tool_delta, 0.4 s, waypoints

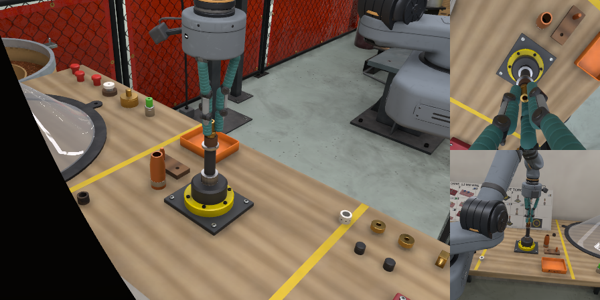R -10 372 653, 0 100 -1, -58 0 82, 12. Base. Camera 558, 2 55 84, 100 -4 0

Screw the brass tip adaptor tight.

R501499500500500521515 B500500500
